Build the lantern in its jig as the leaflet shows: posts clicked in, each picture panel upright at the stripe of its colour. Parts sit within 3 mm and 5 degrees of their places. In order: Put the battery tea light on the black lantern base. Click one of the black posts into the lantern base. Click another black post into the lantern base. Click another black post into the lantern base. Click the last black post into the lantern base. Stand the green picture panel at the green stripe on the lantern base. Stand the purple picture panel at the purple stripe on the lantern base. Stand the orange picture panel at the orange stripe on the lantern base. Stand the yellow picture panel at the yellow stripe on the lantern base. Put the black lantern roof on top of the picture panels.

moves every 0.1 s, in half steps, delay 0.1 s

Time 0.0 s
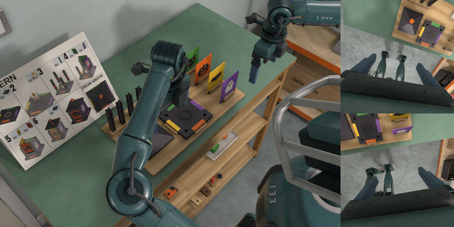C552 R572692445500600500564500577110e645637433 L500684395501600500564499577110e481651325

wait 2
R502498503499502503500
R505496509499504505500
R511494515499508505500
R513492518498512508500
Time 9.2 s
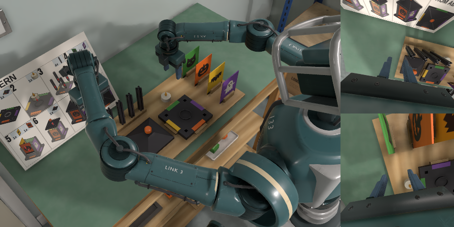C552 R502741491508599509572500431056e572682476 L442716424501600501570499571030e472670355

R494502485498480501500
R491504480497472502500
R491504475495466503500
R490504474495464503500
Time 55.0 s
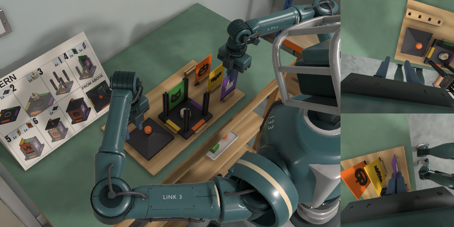C552 R555731475501600500573500431002e627678498 L472716405500600500571499571040e470673331

R499392498502468499500
R496396498502466499500
R491412496500464500500
R485430495500462500500
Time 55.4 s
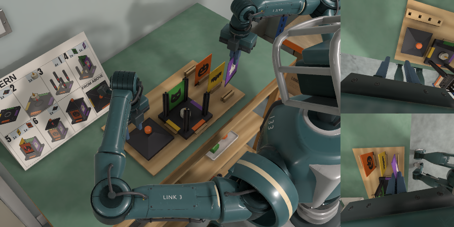C552 R555709475500600501586500448002e625668497 L472716405500600500571499571040e470673331

R479454491499462498500e473462490
R472474488500462500500e473466490
R468490484500462500500e468484493
R465500483500462500500
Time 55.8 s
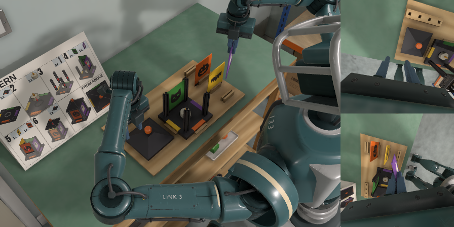C552 R550698473501600501597500475002e620661495 L472716405500600500571499571040e470672331

R465502483500464500500
R465502483501464502500
R466502485501462502500
R464502486500462500500
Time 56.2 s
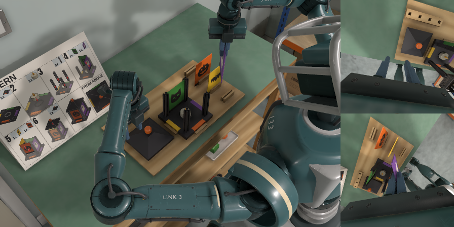C552 R543698469500600502600500502002e612661494 L472716405500600500571499571040e470673331

R463500484500464500500
R465500483500464500500
R465502483500462500500e470488487
R465502483500462500500e472478484
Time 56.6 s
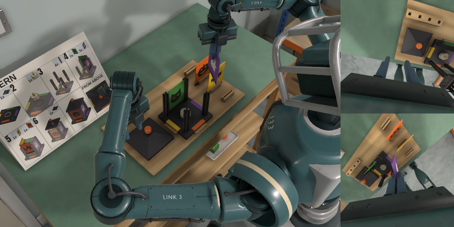C552 R535698466500600502595499530002e603661492 L472716405500600500571499571040e470673331

R465500483501462502500e470484485
R465500483501462502500e469496486
R465502483498464501500e467502487
R467504487500466500500
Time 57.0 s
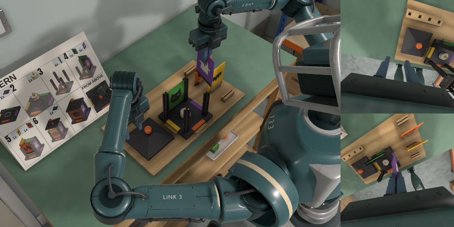C552 R528698462500600502583499556002e597658488 L472716405500600500571499571040e470672331

R475514489500474500500
R484522493500484500500
R494518497500492500500
hold
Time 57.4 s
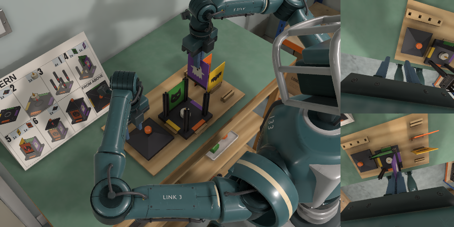C552 R522701460500600501570499571002e591660486 L472716405500600500571499571040e470672331

hold
hold
R500502500
R501506502
R501510502
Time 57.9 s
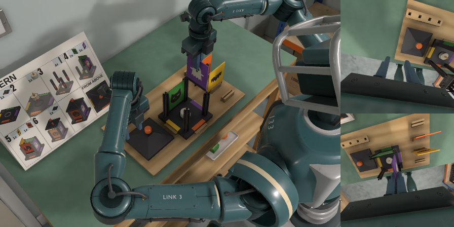C552 R522702459500600501570499572002e591661486 L472716405500600500571499571040e470672331

R498510501
R498510501
R500512500
R502510499
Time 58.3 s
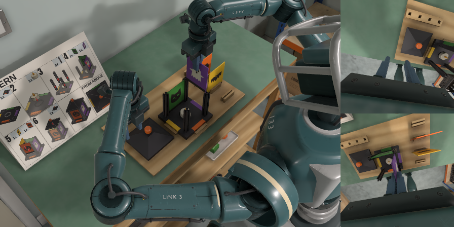C552 R522704460500600501570499572002e591662487 L472716405500600500571499571040e470672331

hold
R500500500
hold
hold
R500528500
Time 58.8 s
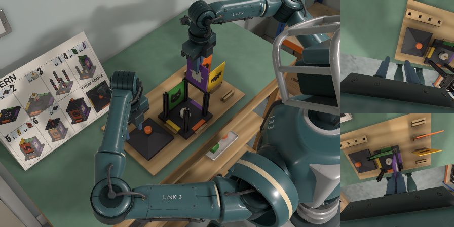C552 R522705460500600501570499572002e591662487 L472716405500600500571499571040e470672330

R500558500
R499580503
R499588503
R501586502
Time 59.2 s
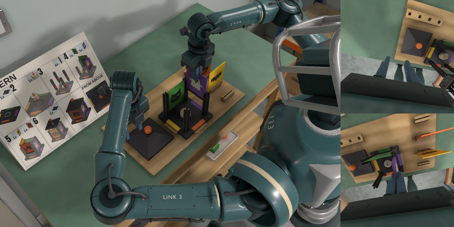C552 R522718460500600501570499572002e591667488 L472716405500600500571499571040e470672330

R501574502
R500552500
R500534500
R500516500
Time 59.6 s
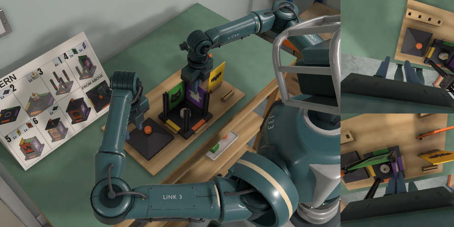C552 R522732460500600501569499572002e592675490 L472716405500600500571499571040e470672330

hold
hold
R500500500500500500514
R500500500500500500508
hold
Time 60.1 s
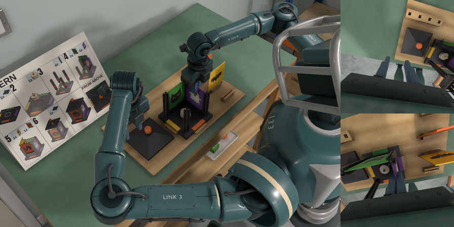C552 R522733460500600501569499572003e592676490 L472716405500600500571499571040e470672330

hold
R500484500500500500512
R500458500e501472497
R500440504500506500500
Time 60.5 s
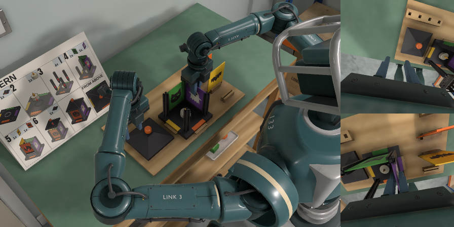C552 R522732460500600501569499572014e592676490 L472716405500600500571499571040e470672330

R503438514500518500500
R507454524500528500500
R508480530500534500500
R509498532500536500500
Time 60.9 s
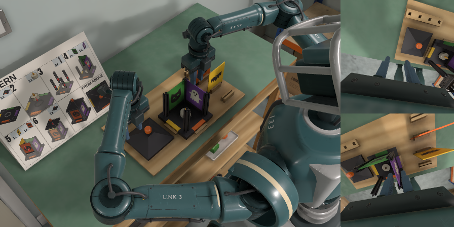C552 R523720463500600501577499563022e593669490 L472716405500600500571499571040e470672330

R509504532500538500500
R509504532500538500500
R509504532500538500500
R509504532500538500500
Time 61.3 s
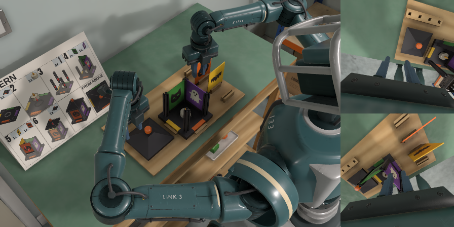C552 R525720470500600501592500539022e597669491 L472716405500600500571499571040e470672330

R509504532500538500500
R509504532500538500500
R508504530500536500500
R509504532500536500500
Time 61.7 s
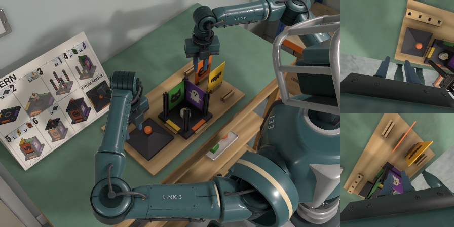C552 R526721477500600501599500512022e600670493 L472716405500600500571499571040e470672330

R509504532500538500500
R509502532500538500500
R509502532500538500500
R509504532500538500500
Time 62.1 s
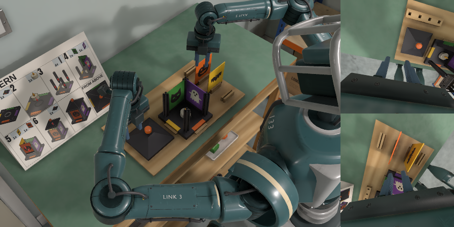C552 R528722483500600501599500484022e603670494 L472716405500600500571499571040e470672330

R509504532500536500500e515496503
R509504532500536500500e513494502
R509502532500538500500
R508502530500538500500
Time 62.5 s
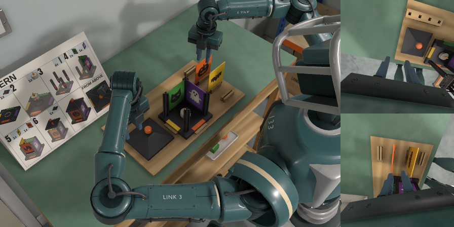C552 R530723490500600501590500457022e605670494 L472716405500600500571499571040e470672330

R508502530500536500500
R508510526500530500500
R505522518500522500500
R501522511500512500500
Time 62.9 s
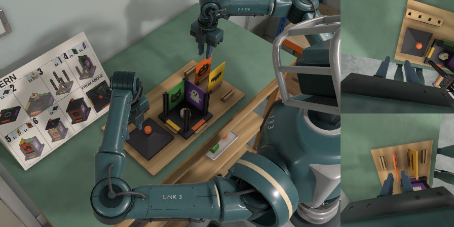C552 R532724497500600501576500435022e607671495 L472716405500600501571499571040e470672330

R500512504
hold
hold
hold
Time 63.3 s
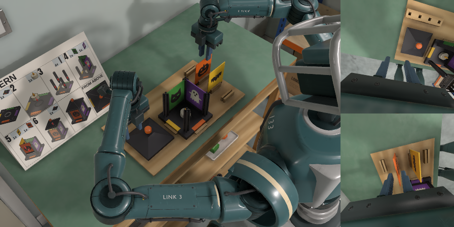C552 R532727498500600501572500431022e607672495 L472716405500600500571499571040e470672331

R500522500
R499544498
R499552498
R497542499501500502478
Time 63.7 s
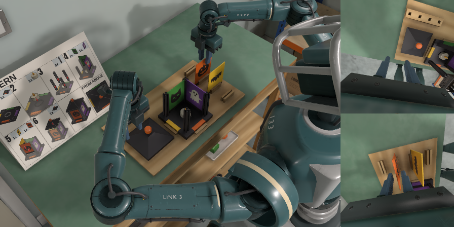C552 R532733498501600501572500431022e607674495 L472716405500600500571499571040e470672330

R500526500
R500510500
R500502500
hold
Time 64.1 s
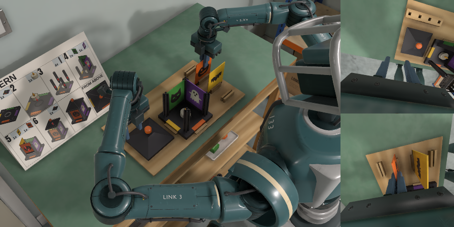C552 R532737498500600501572501431003e607677496 L472716405500600500571499571040e470672331

hold
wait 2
R500474500
R498444501499502498500
R498416501
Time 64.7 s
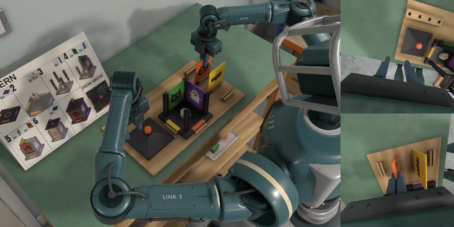C552 R532734498500600501572501431002e608676496 L472716405500600500571499571040e470672330

R500402500
R499394498
R498394492e492448486
R494404469
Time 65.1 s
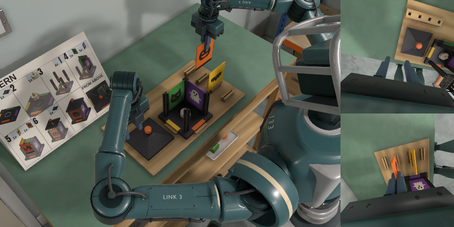C552 R532713498500600501572500430002e607668494 L472716405500600500571499571040e470672331

R492420445
R487450420
R484476403
R482494395
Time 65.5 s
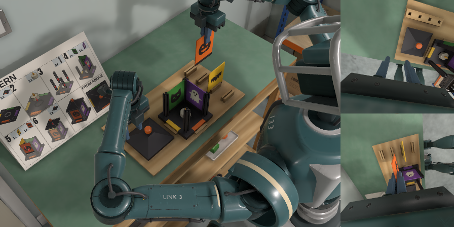C552 R529698484501600501572501430002e603659491 L472716405500600500571499571040e470672331

R481500394
R481502394
R482502395e460482474
R482502395
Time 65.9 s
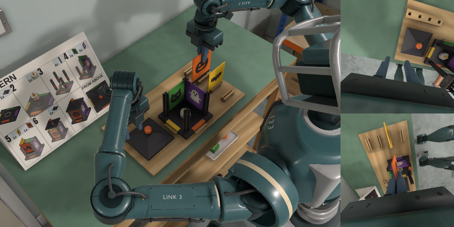C552 R526698461501600502572501430002e596656487 L472716405500600500571499571040e470672331

R483504402
R487514429
R492522458
R496518481
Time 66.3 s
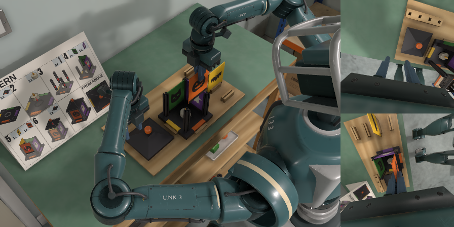C552 R523700443501600502572501430002e588653481 L472716405500600500571499571040e470673331

hold
hold
R501500502
hold
hold
